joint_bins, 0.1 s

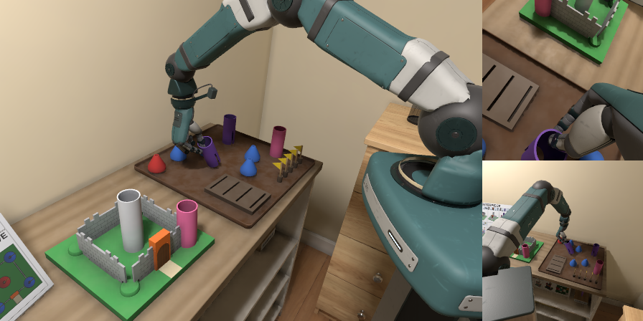R joints 38 61 68 57 -83, 489 -377 93, -49 -37 -79, 51 60 -61, 0, tips 16 38 124, 17 52 125, 6 44 72. Torso joints 741. Base. Camera 402 454 557, -4 -86 -51, -100 -1 9

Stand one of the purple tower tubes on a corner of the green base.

126 125 129 130 128 0 128 128 128 128 128 128 128 128 127 128 128 128 128
